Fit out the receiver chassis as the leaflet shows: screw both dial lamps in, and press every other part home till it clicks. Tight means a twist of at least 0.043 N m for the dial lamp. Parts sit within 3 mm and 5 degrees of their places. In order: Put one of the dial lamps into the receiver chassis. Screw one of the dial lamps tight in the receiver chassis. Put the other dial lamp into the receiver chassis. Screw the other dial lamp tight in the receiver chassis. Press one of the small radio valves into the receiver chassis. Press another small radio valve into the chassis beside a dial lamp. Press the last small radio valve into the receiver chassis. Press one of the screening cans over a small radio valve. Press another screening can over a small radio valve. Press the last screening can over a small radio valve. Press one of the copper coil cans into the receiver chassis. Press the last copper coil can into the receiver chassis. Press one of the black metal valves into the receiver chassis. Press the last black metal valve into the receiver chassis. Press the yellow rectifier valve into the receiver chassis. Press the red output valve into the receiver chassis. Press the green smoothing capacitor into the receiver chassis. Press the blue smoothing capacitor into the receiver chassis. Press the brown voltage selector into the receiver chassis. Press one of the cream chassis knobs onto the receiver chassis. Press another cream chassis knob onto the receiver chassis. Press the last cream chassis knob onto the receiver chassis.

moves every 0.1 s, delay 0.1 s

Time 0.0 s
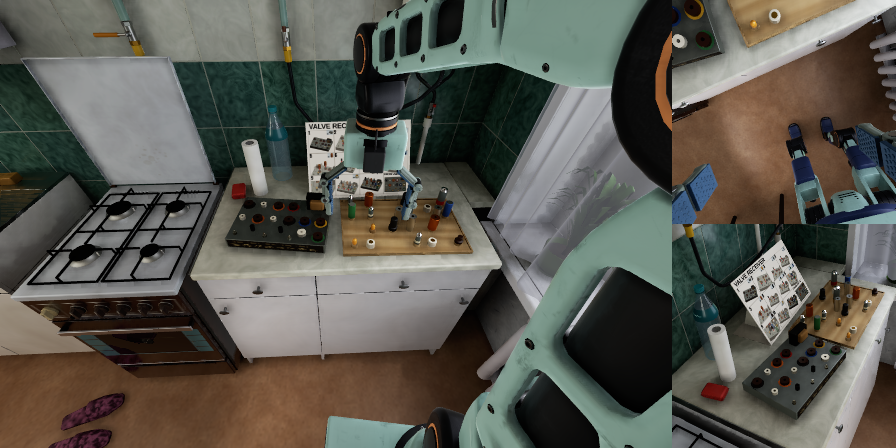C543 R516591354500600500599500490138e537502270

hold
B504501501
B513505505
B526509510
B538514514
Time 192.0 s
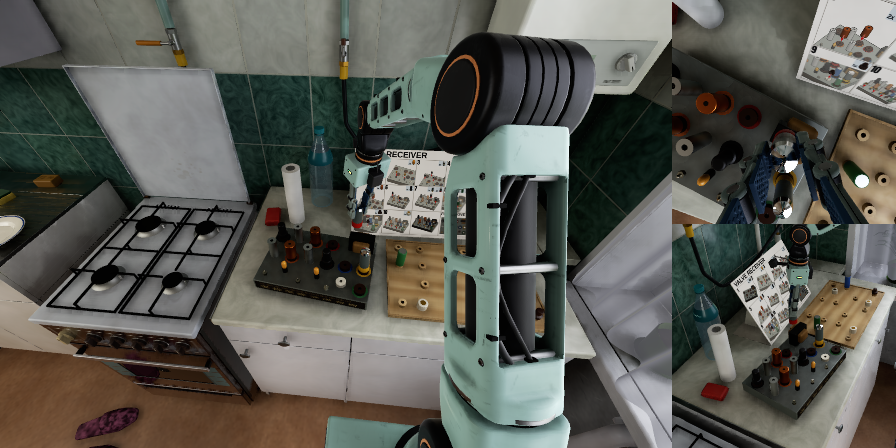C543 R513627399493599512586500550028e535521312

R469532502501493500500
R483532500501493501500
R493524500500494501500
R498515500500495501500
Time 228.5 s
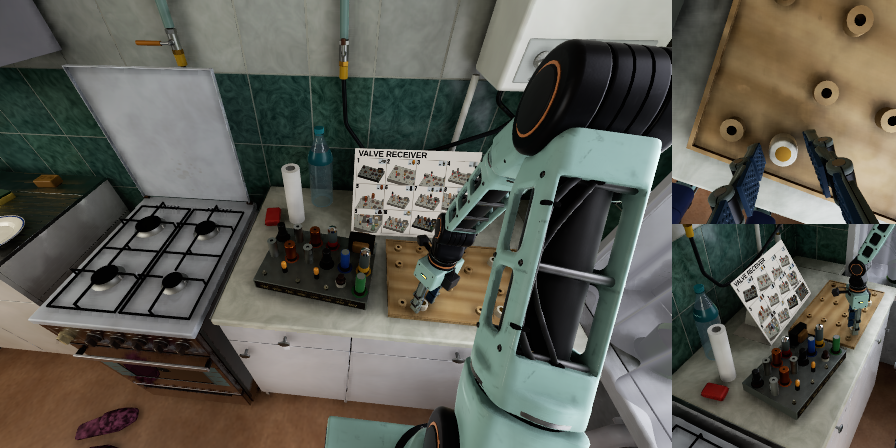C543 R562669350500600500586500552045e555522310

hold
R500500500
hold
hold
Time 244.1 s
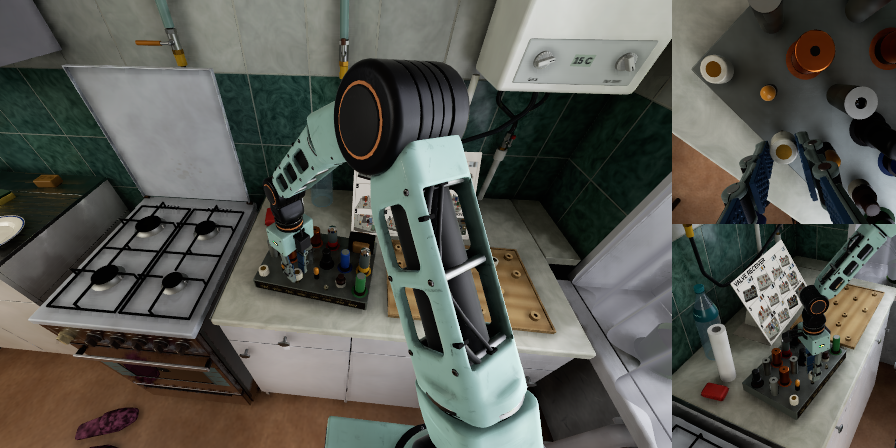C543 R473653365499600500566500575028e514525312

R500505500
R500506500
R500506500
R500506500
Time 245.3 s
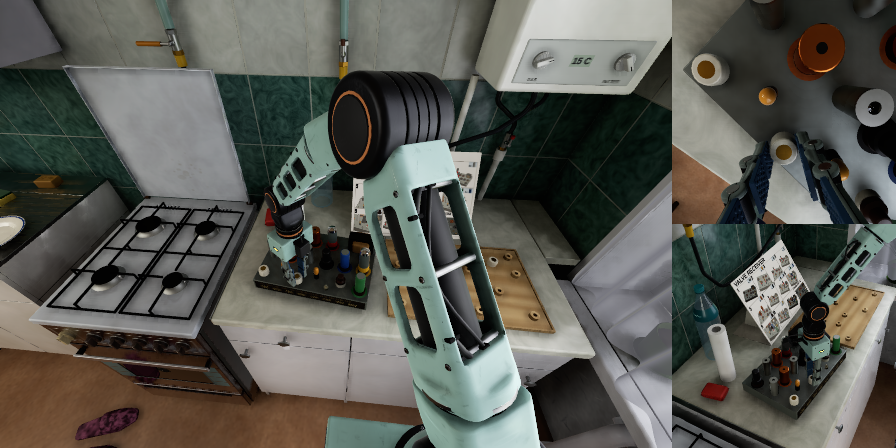C544 R473658364499600500566500575028e513527314

hold
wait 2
R500500500500500500515
R500500500500500500511
hold
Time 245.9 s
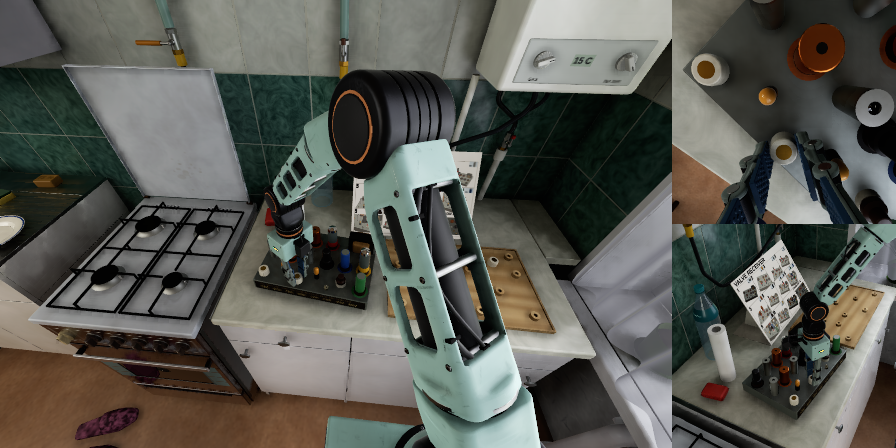C543 R473658365499600500567500575029e513527314

hold
hold
hold
R501488499
R501475499
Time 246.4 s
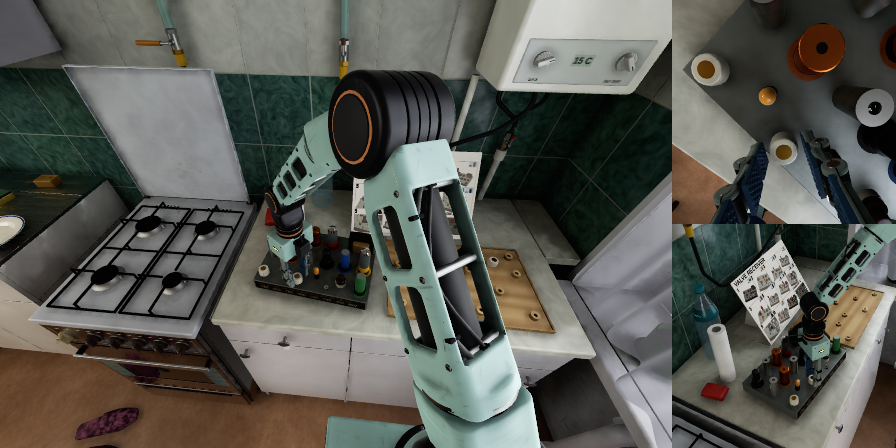C543 R473658365499600500566500575039e513527314

R502464500
R503457501499501500506
R509448501499503500500
R517444502500504499500
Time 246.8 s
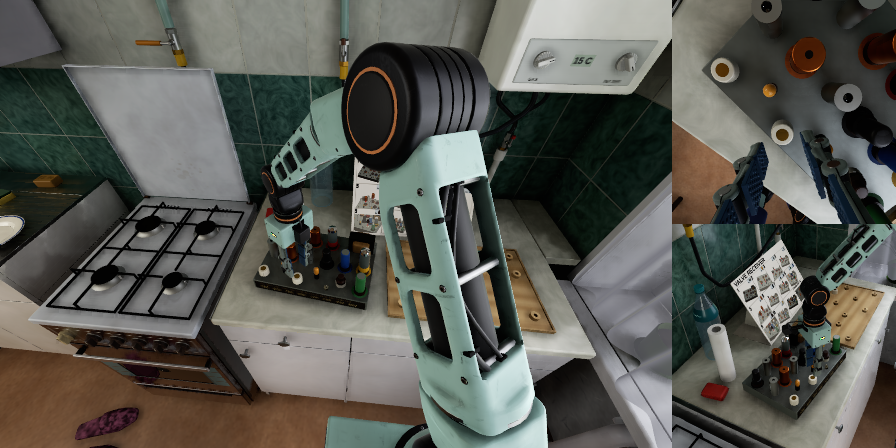C544 R474640365499600500567501574042e519518305

R531450504500503499500
R543462507499503500500
R554480510499504500500
R559496510499504500500
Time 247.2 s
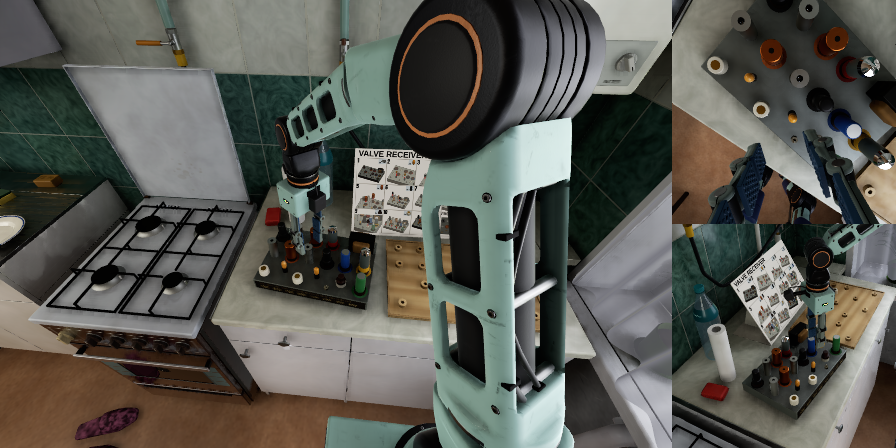C543 R487622367499600501571500571045e525512297

R562508509499503500500
R562515509500503499500
R562518509500504499500
R561518508500504499500
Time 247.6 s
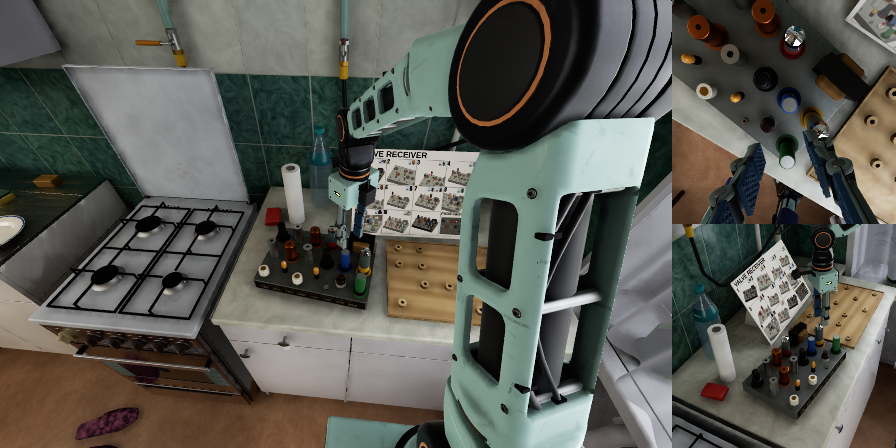C543 R513623370499600500574501567045e534511296

R562518509500503500500
R562518509500503500500
R562518510500504499500
R562518509500504499500
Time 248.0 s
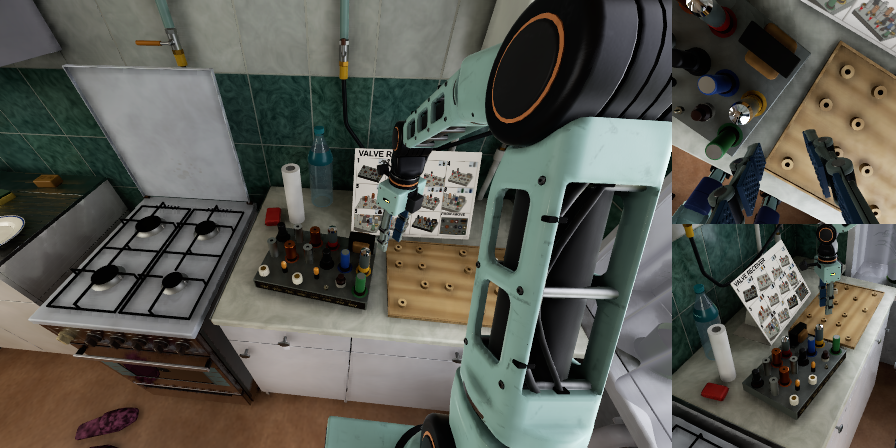C543 R540631374499600500578501563045e543514301

R561518508501503499500
R561518508501503499500
R560517509501504500500
R561517511500504500500
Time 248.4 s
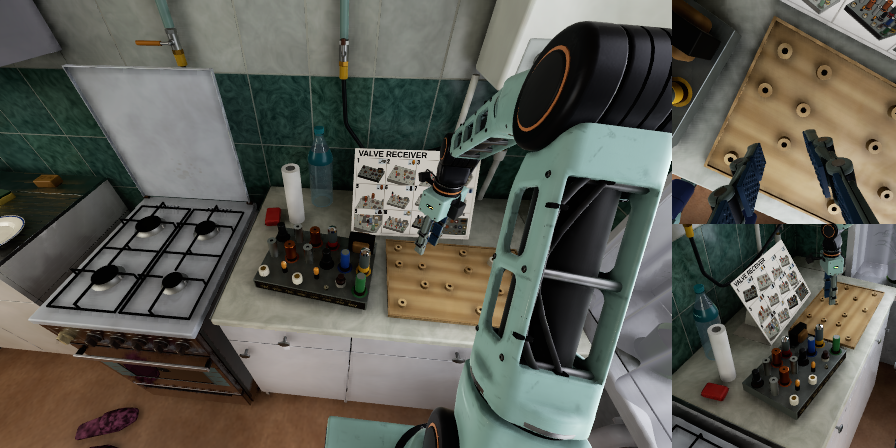C543 R567639378499600500581501559045e553519307

R561516511500503499500
R560516510501503499500
R559516510501504499500
R559515510501504499500
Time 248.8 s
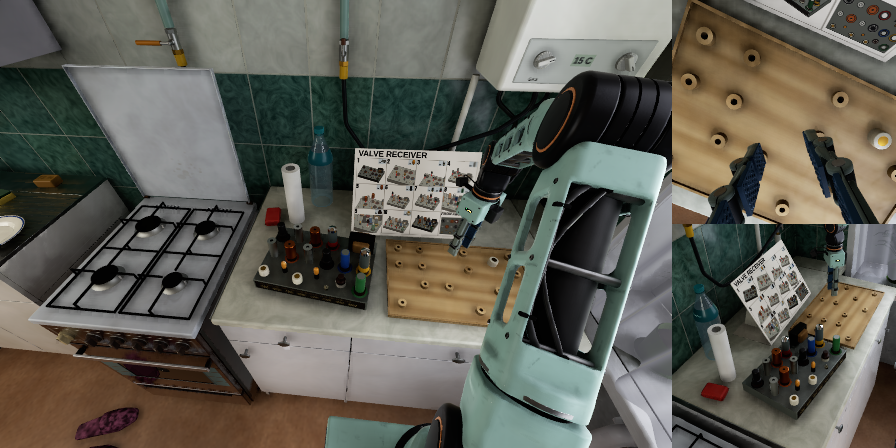C543 R594647382499600499584501554045e567530314

R557515510501504499500
R554516509501504499500
R543518506500503499500
R532518505500503499500
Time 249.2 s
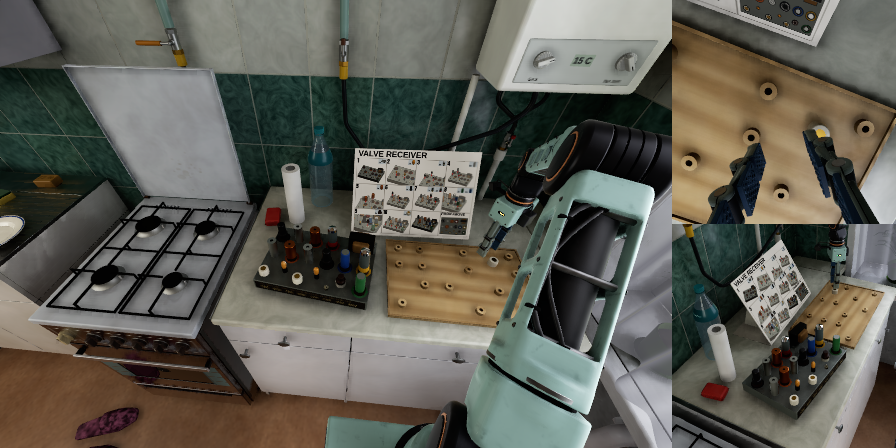C543 R619653387499600500587501549045e579544319

R517516503501503499500
R506513502
R501507501
hold
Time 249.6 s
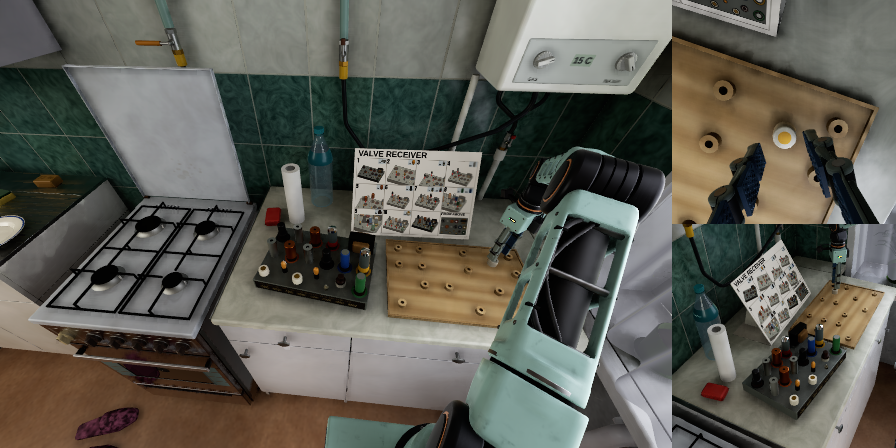C543 R628661388499600500589501546045e584554322

hold
hold
R499506500
R499513501
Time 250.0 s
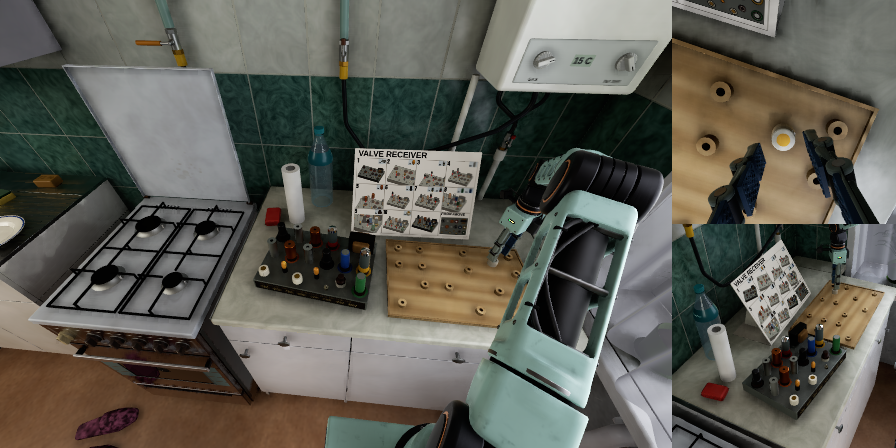C543 R628661388500600500589500546045e584554322

R500516501
R501514500
R500510500
R500507500500501500500
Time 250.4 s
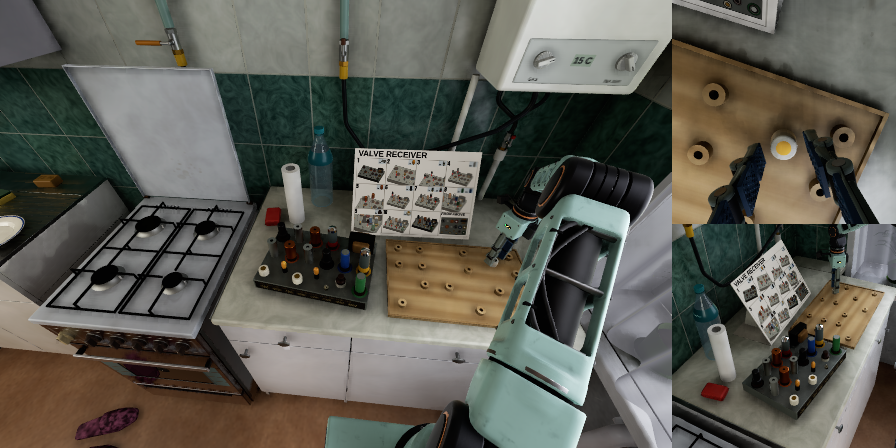C543 R628667388500600500589500546045e585557323

R500504500
hold
hold
R500500500500500500477
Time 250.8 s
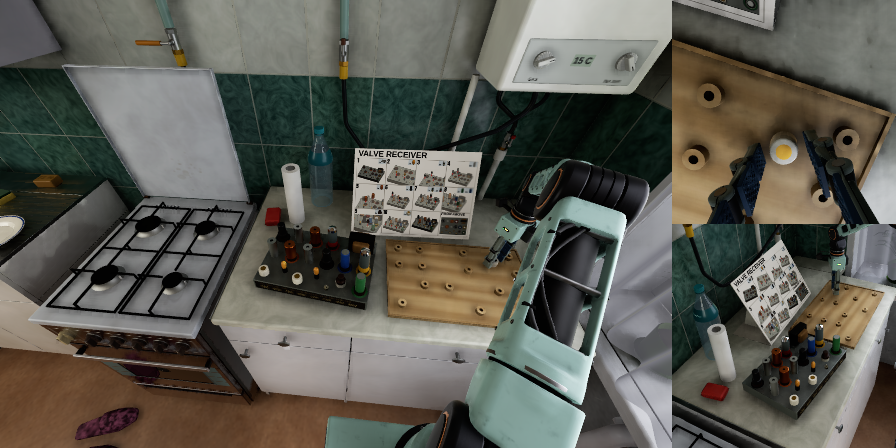C543 R628669388500600500589500545045e585558323

hold
hold
hold
hold
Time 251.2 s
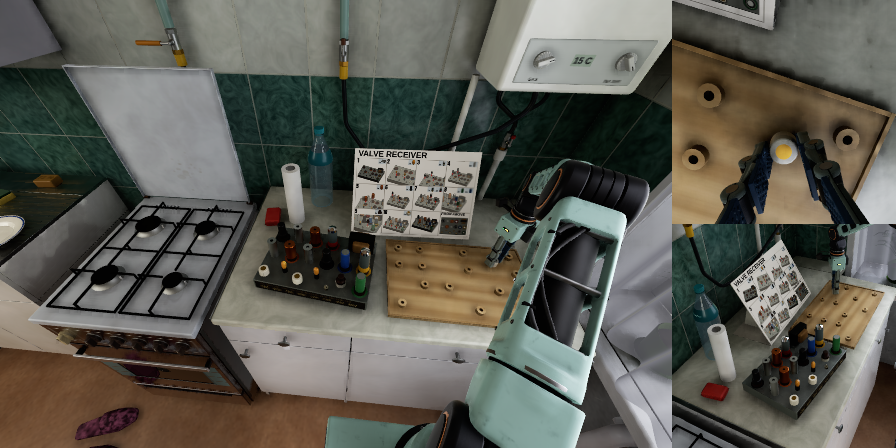C543 R628669388500600500589500545029e585558323

hold
R500499500500500500492
hold
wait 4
R500491500
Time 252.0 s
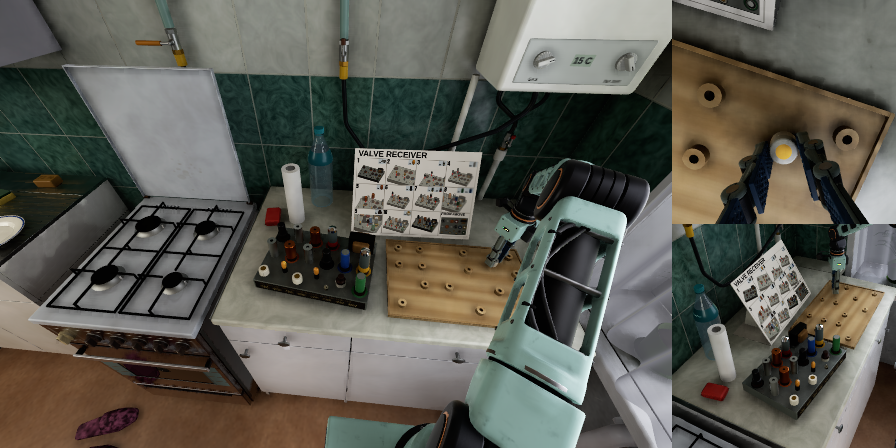C543 R628669388500600500589500545029e585558323

R498480500500499500500
R490470498500497500500
R480468495500496500500
R464473492500493500500
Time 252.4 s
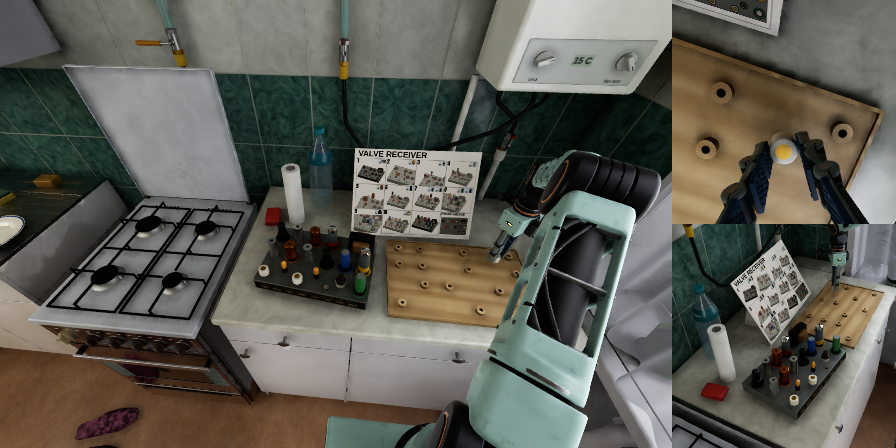C543 R625659387500600501588500548029e582548320

R450481490499491501500
R443484489499491500500
R441484489499491500500
R442485489499491501500
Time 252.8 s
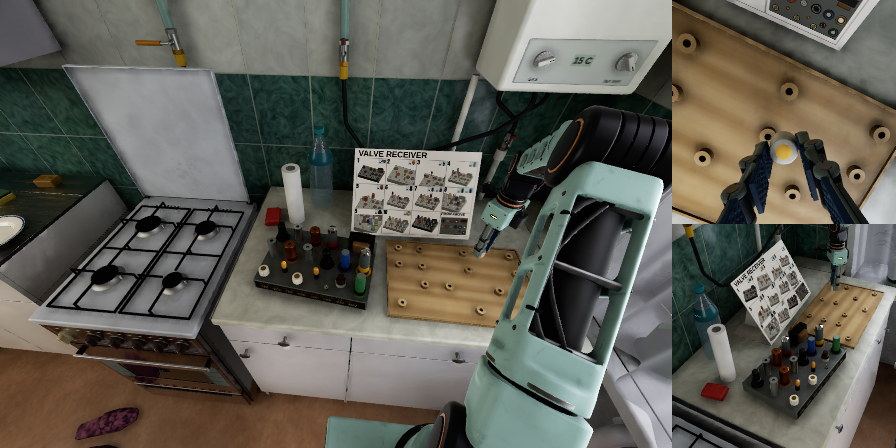C543 R607652384500600501582499557029e573536316

R444486488499491501500
R443486487499490501500
R442484487499490501500
R442483486499491501500
